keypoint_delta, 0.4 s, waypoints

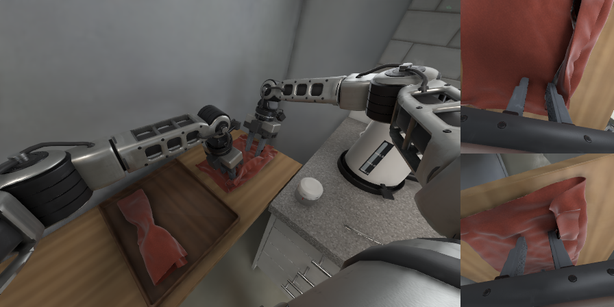R 81 426 442, -24 92 -31, 71 -5 -70, 34. L -7 427 341, 15 99 8, 71 -5 -70, 28. Base. Head -22 45. Camera 443, 0 71 71, 100 0 0

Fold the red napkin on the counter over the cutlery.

R504502497493500505505499493 L503501498506499493494500504 E500500
